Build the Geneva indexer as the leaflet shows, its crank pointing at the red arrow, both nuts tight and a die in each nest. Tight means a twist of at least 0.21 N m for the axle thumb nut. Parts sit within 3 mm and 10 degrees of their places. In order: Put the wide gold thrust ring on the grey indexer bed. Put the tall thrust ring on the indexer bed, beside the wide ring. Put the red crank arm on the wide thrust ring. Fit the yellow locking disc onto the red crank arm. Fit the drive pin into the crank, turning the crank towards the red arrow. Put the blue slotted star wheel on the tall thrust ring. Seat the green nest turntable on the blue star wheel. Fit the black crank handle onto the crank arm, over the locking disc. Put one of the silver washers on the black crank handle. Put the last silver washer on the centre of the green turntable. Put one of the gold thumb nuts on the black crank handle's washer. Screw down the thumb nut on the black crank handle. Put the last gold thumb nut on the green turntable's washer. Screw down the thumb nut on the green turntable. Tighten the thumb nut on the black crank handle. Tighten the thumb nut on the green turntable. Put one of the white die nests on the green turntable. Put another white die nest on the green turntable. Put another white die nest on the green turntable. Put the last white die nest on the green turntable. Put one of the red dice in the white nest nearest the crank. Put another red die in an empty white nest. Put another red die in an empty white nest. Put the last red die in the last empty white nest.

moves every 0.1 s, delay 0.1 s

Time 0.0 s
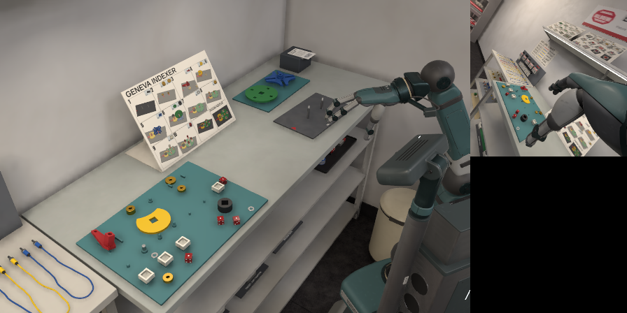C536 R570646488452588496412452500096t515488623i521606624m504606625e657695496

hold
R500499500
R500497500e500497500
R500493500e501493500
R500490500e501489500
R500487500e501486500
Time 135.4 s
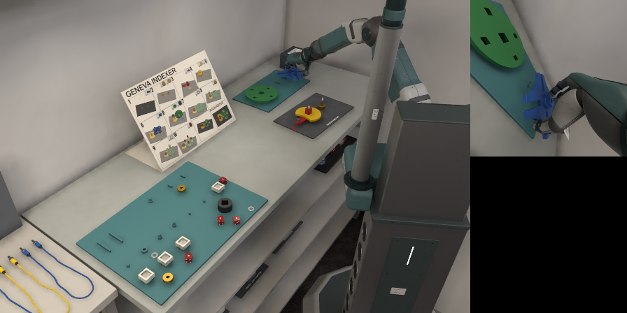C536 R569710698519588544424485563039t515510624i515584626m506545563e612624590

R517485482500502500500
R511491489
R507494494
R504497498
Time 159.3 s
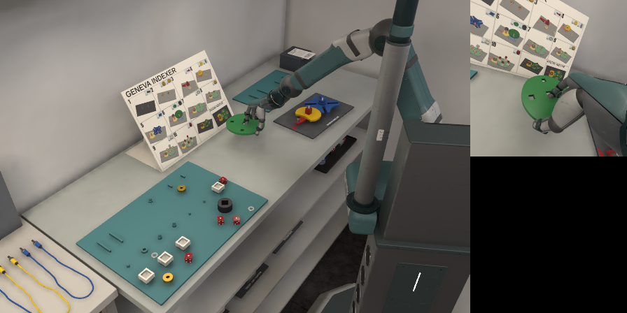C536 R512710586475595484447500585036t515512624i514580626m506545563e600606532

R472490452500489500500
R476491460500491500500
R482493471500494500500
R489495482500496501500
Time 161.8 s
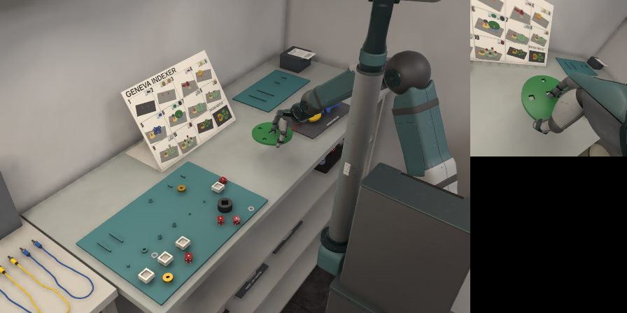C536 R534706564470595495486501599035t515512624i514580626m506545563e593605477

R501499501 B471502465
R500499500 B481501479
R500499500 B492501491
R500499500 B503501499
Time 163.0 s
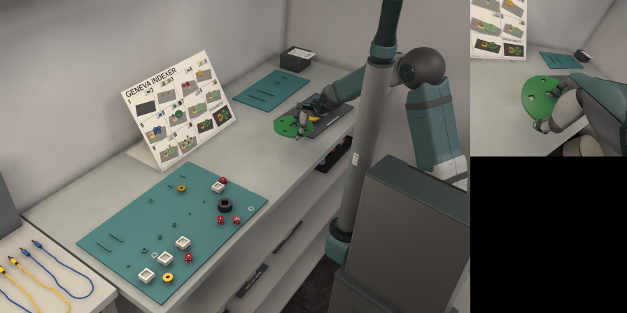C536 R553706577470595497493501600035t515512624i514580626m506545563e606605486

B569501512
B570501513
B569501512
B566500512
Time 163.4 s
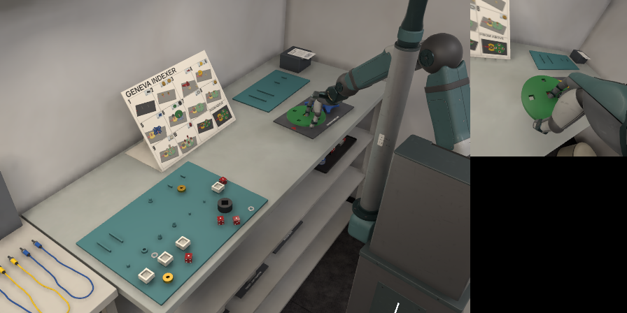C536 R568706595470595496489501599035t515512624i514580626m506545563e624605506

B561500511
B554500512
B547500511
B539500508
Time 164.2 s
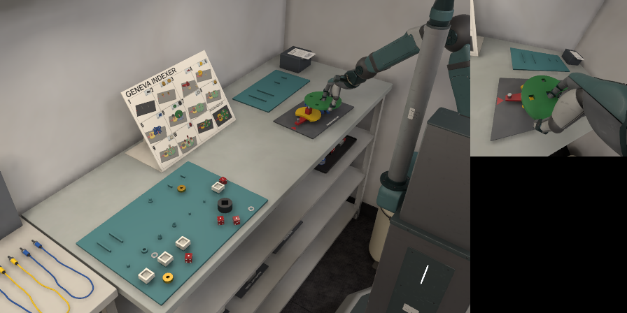C536 R587706621470595494484501599035t515512624i515580626m506545563e648605535

hold
hold
hold
R502500509501501500500 B500500500
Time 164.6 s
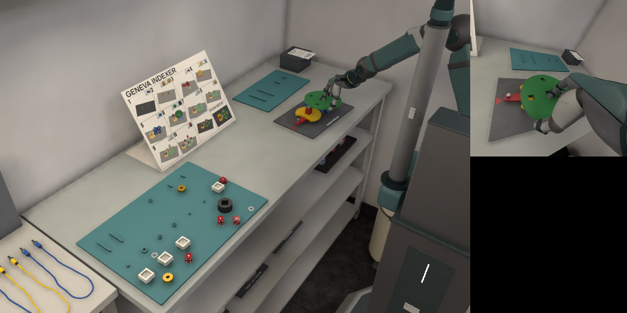C536 R587706621470595494483501599036t514512624i516579625m506545563e648605536

R503501519501503501500
R505503530501504501500
R507503536502505501500
R508505537502505501500
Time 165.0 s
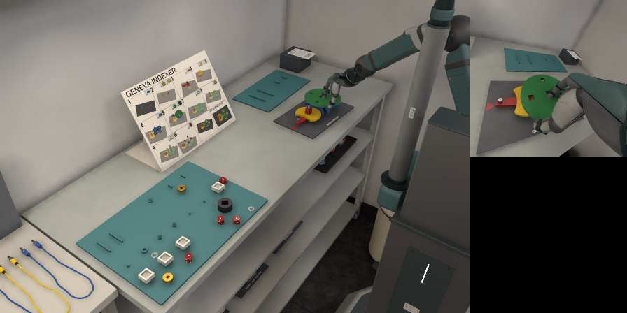C536 R588707629469595496487500599036t514512624i516579625m506545563e647607540

R508508534502504501500
R505511521
R503511508
R502507501t502517498i501483497
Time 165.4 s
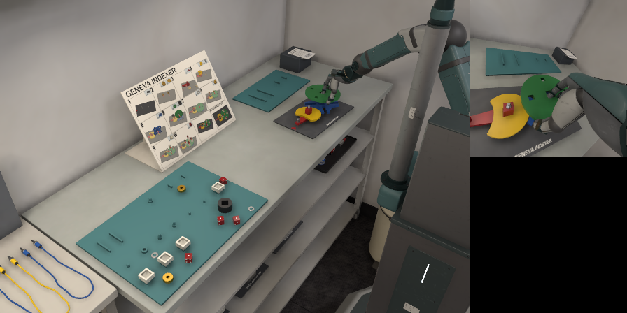C536 R590711642468595498492499600036t514512624i516579625m506545563e646613549

R502504500
hold
hold
hold
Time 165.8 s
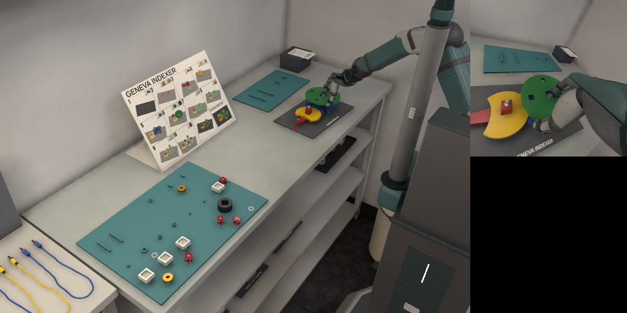C536 R590714642468595499492498600036t515511624i515579625m506545563e645614550

hold
hold
R501498500
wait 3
R502499498500501500500
R502500497499501501500
R502503498
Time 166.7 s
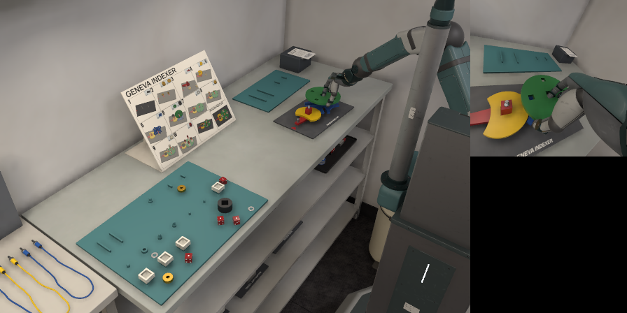C536 R590713642468595499493499600036t515511624i515579625m506545563e645614550

R501505499
R501507500
R501506500
R501503500
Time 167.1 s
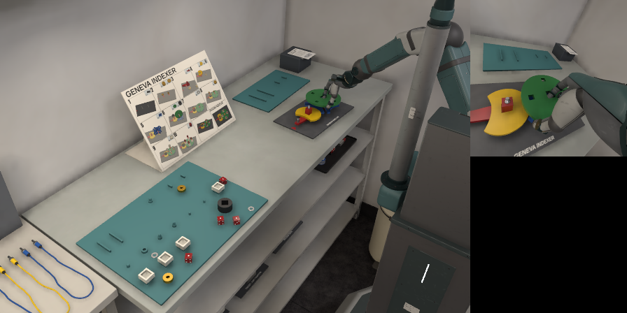C536 R591716641468595498493500600036t515511624i515579625m506545563e645615550

hold
hold
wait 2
R501500500500500500500t501508500i500492499
Rt500499500i500499500
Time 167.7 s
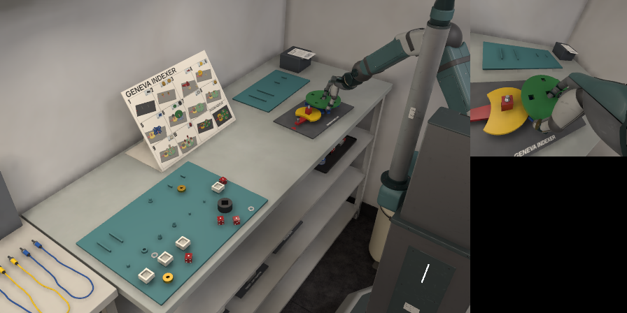C536 R591717641468595498493499600036t515511624i515579625m506545563e645615551

Rt500498500i500502500
Rt500496500i501504500
hold
Rt500499500i500503500
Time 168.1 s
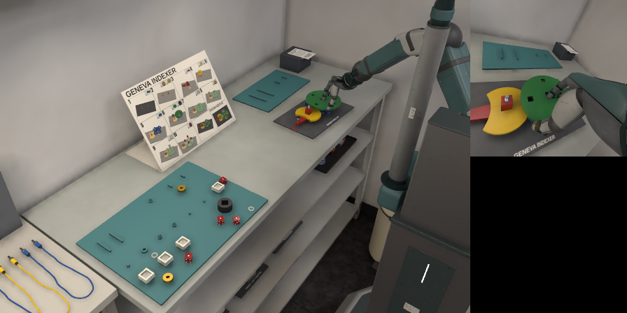C536 R591717641468595498493499600040t515508624i515582625m506545563e645615551

Ri500503500
Ri500504500
R500496500
R500488500
R500485500i500504500
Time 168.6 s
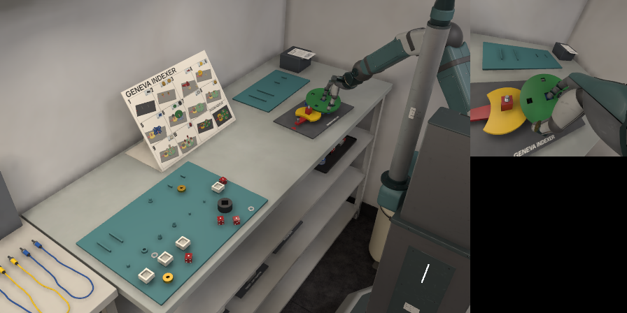C536 R591716641468595498493499600042t515507624i516583625m506545563e645615551

R500489500m500499502
R500495500i499500500m500499506
Rt500501500m500498507
Rm500499507
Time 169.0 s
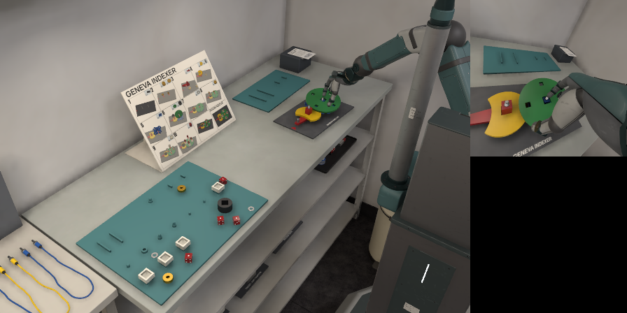C536 R591712641468595498493499600043t515507624i515586625m506543567e646613549

Rm500500505
Rm500501504
hold
hold
R501501491
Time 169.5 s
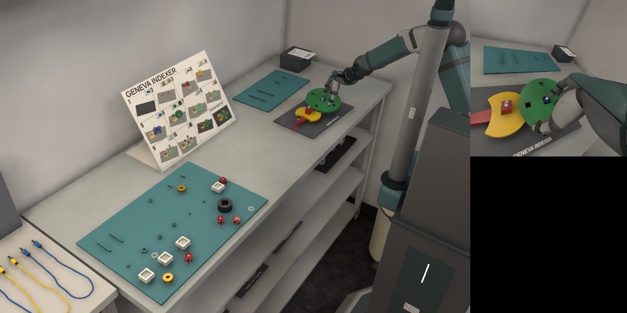C536 R591712641468595498493499600042t515508624i515586625m506543574e646613549

R502502480500499500500
R503503469500498500500
R504504464500497500500
R504506462500497500500
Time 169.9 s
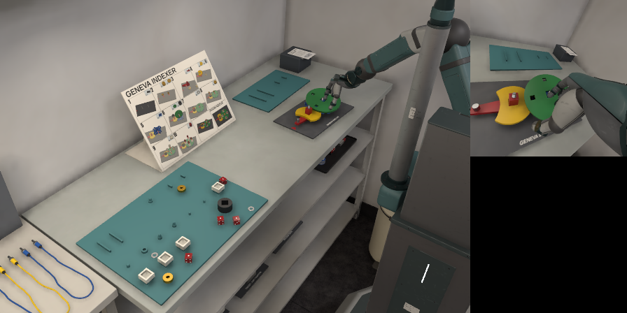C536 R592713634468595498492499600042t515508624i515586625m506544574e647610545

R503509465499497500500
R502516477
R501521490
R499518500
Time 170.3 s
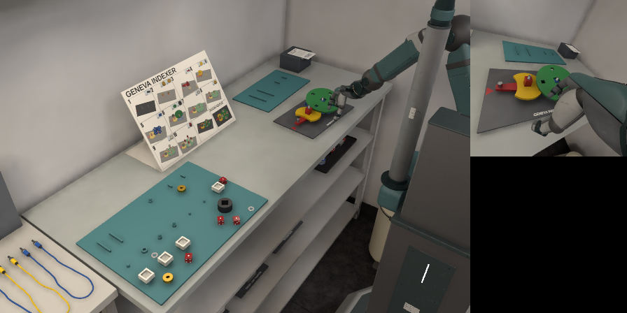C536 R593717621468595497488499599042t515508624i515586625m506544574e648607539

R498511505500500500500
R499505506
R500502507
R500500507500501500500
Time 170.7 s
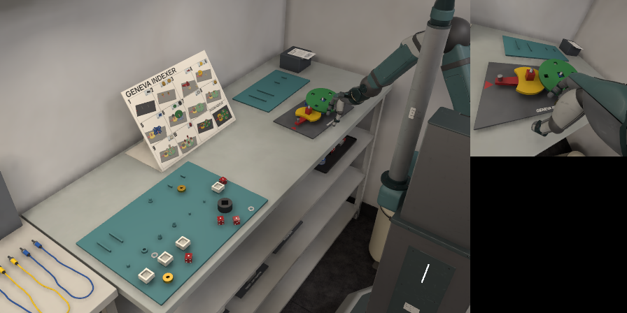C536 R593722622468595497488500599042t515508624i515586625m506544574e646609543

R500499507
R500498505i500502500
R500497503i500503500
R500496501i500504500
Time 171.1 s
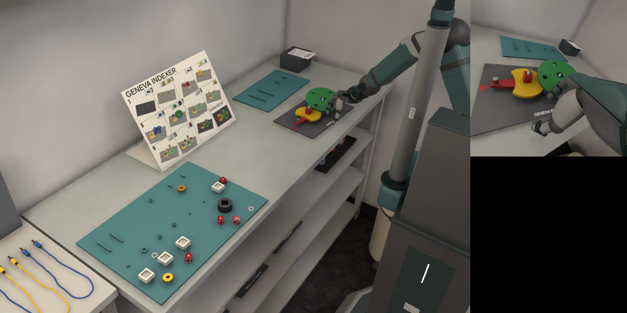C536 R593722624468595497489500599040t515508624i515583625m506544574e646610544

R500496499
R500495496i500504500
R501491494
R500483498i500501500
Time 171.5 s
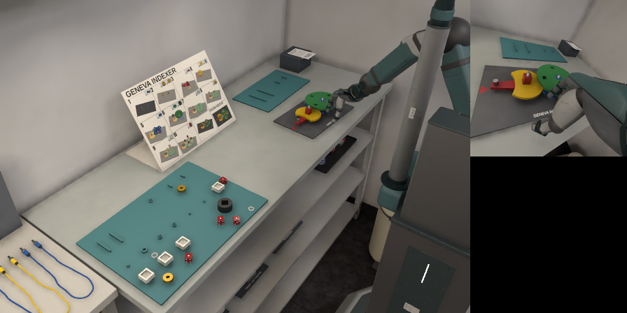C536 R593720624468595497489499599042t515508624i515586626m506544574e646609543

R499475504i500499500
R499477507i500498500
R499483506
R500489504
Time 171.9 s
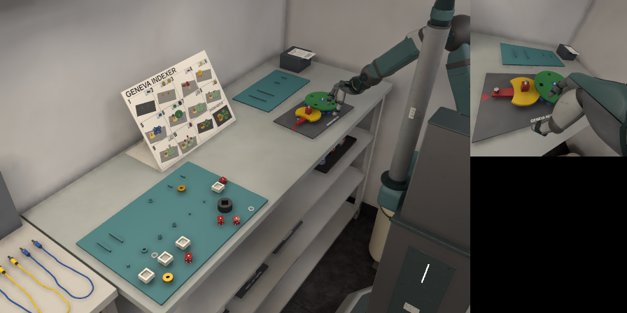C536 R592712624468595497489499599042t515508624i515586626m506544574e649606539

R500493502
hold
hold
hold
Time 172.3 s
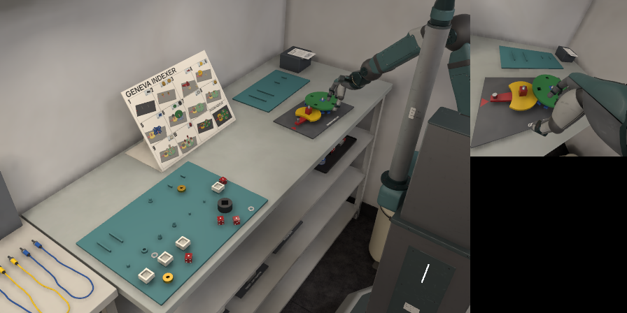C536 R592708626468595497489500599041t515508624i515585626m506544574e649605538

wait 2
B497500503
B487500512
B473499526
R498499498 B459499540
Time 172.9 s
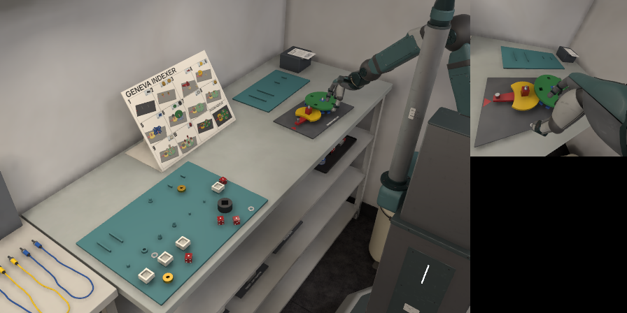C536 R590709624468595496488500599041t515508624i515585626m506544574e647605536

R498499498 B449498549
B442497556
B438497559
R500500499 B439497557
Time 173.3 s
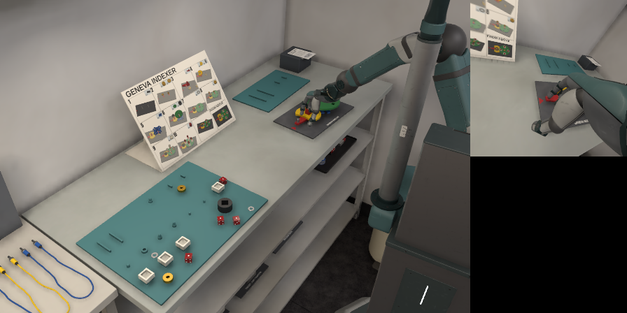C536 R559709596469595492475500597041t515508624i515585626m506544574e629606518

B443497554
B451498547
B461498535
B475499524
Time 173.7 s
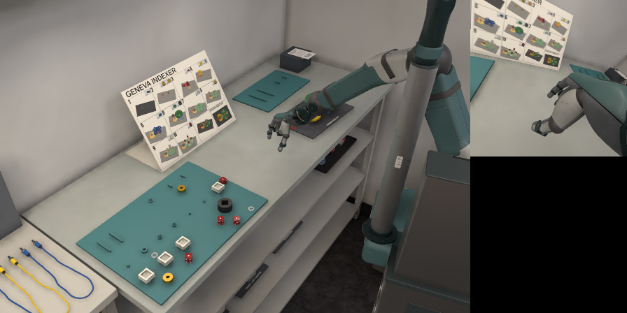C536 R530709559471595488460499591041t515508624i515585626m506544574e611606493

R501500502 B489499510
R502500503
hold
hold
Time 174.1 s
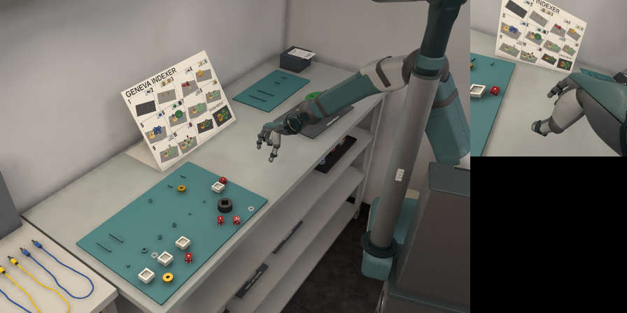C536 R523709548471595486456499590041t515508624i515585626m506544574e607606486

hold
R495501493501496499500t500503500i500498500 B500500500
R488503484502492497500t500507500i500494500m500500498
R480504474504487496500t500502500i500498500m499500500
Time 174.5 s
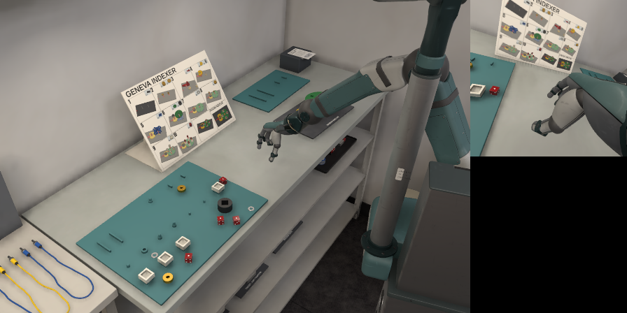C536 R523709547472595486454499589041t515509624i515585626m506544574e607606486

R475505468505484495500t500499500i500501500m500500501
R473506465505482494500t500497500
R472506464505482494500
R472506463505482495500
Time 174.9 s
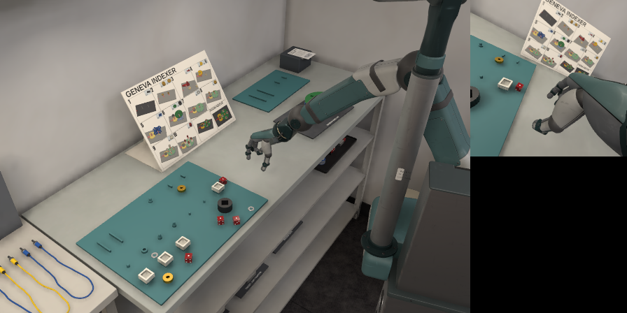C536 R514711536482598487436498577038t515510624i515583626m506544574e602607483

R472506463505482495500
R472506463505482495500
R472506463505482496500
R473506462505483496500
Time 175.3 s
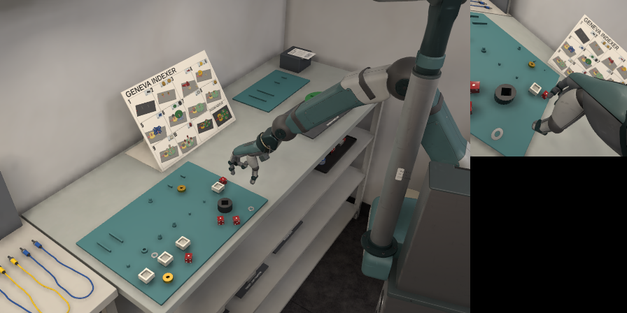C536 R503714521493599492418499557039t515510624i515584626m506544575e596610480

R474506463505483496500
R479508471505486497500
R486509480503491499500
R493508489501496500500
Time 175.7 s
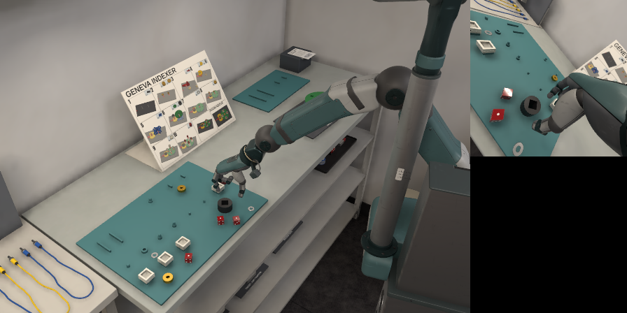C536 R492717508500600499407501536039t515510624i515584626m506544575e589613477

R497506495
hold
R500501499500500500500
hold
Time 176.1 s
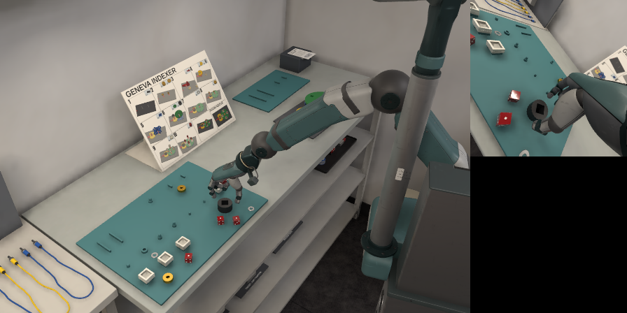C536 R490719505500600500405500532039t515510624i515584626m506544575e586615476

hold
hold
R500505500
R499511499
R499514499
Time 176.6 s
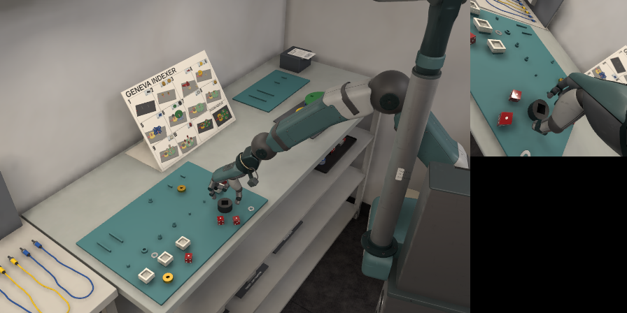C536 R490721505500600500405500532039t515510624i515584626m506544575e586615476

R500512500
R501508500
R501505500
R500503500
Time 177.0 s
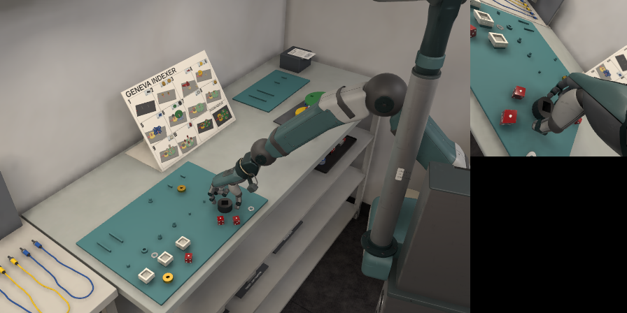C536 R490725505501600500405500532039t515510624i515584626m506544575e584617477

hold
hold
Rt500506500i500495500
Rt500512500i500489500
Rt500512500i500489500
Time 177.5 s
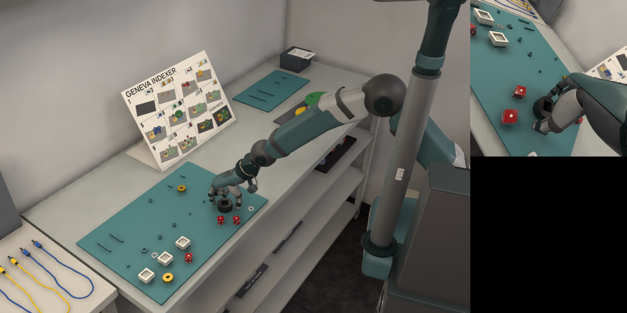C536 R490726505501600500405500532038t515511624i515583626m506544575e583618477

Rt500501500i500499500
Rt500504499i501495499m500500498
Rt501511498i502488498m500500497
Rt501515497i502485497m500500497
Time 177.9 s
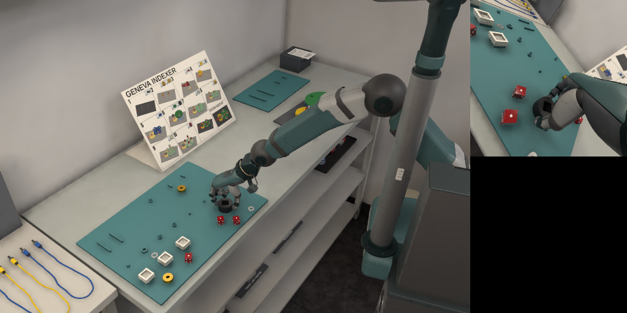C536 R490726505501600500405500532027t515518624i515576626m506544574e584618477

Ri501486497m500500497
Rt501516497i501484497m500500497
Rm500500497
Rm500500497
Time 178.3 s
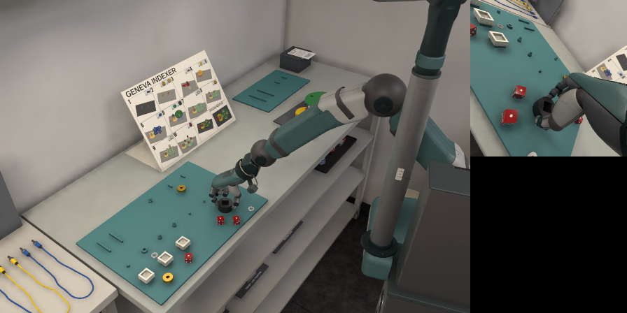C536 R490726505501600500405500532025t515519624i516574625m506544570e583618477

Rm500500497
hold
Rm500500497
hold
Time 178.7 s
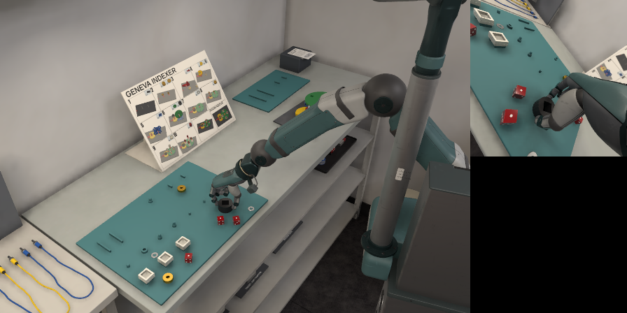C536 R490726505501600500405500532025t515519624i515574625m507544566e583618477

hold
R501493501m500501498
R504487505500501500500
R515486521500505500500
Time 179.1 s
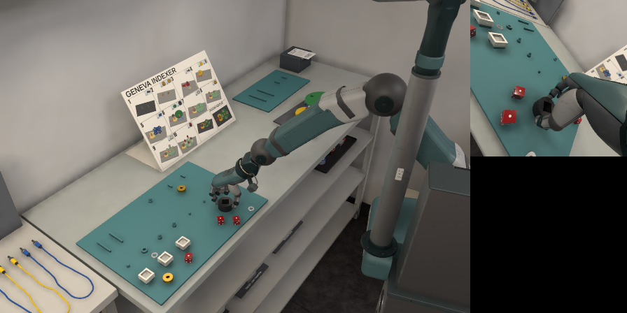C536 R490724505500600500405500532025t515519624i515574625m507544564e584617477

R527487538500508500500
R533488546500510500500
R534488547500511500500
R534488548500511500500
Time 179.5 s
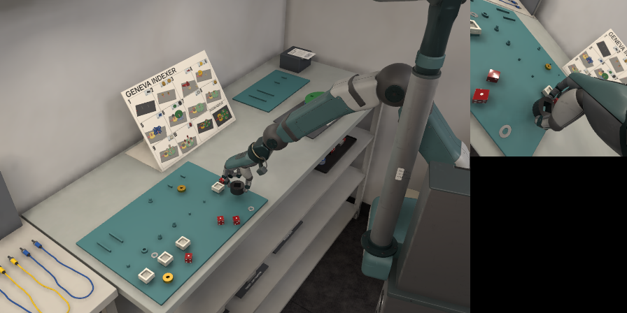C536 R501719520500600500410500543025t515519624i515574625m507545563e591613480

R534489548500511499500
R534488549500511499500
R535488549501511500500
R535488549501511500500
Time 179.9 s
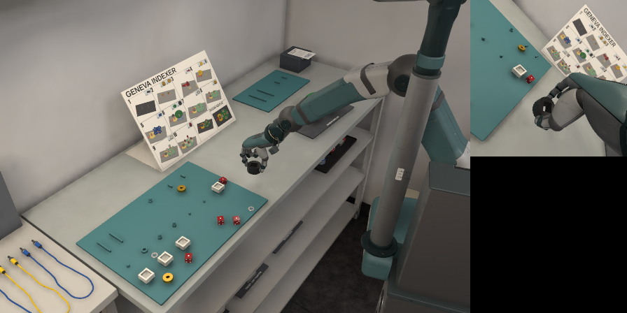C536 R515714540500600499418501557025t515519624i515574625m507545563e599610485

R535488549500511499500
R535488549500511499500
R535488549501511500500
R535488548501510500500
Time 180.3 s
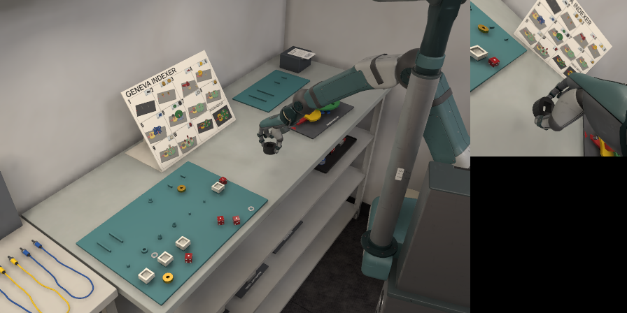C536 R529709560500600499429501570025t515519624i515574625m507545563e605608490

R534489546500510500500
R528491539500508500500
R522493529500506500500
R515495519500504500500
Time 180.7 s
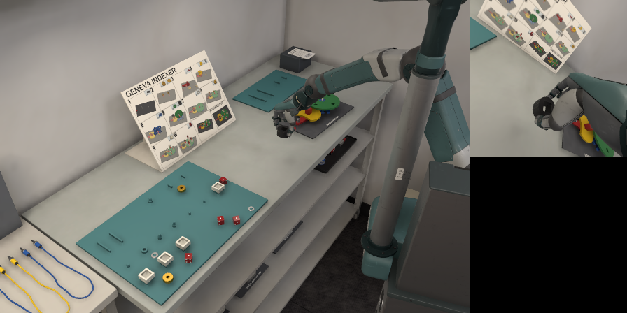C536 R541705577500600500438500579025t515519624i515574625m507545563e609609495

R509497511
R504499506
R502500502501500500500
hold
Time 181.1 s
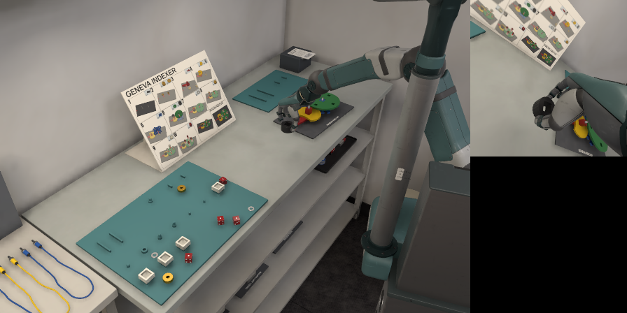C536 R545704581500600500441501581025t515519624i515574625m507545563e610609497

hold
B501500500
B509500500
B524500501
